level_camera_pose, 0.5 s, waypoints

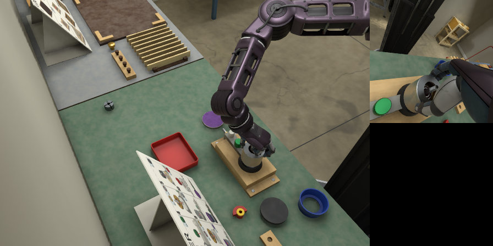R 200 751 509, 0 100 0, 95 0 -31, 50, tips 16 8 104, 20 70 105, 5 71 105, -8 36 47, -18 35 43. Base. Camera 861, 0 78 63, 100 0 0
R550688377500600500595500469050t500500500i500500500m500500500r500500500l500500500 B500500500

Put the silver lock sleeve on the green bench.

R550678377500600500595500468034t498521497i499488499m500488498r500499501
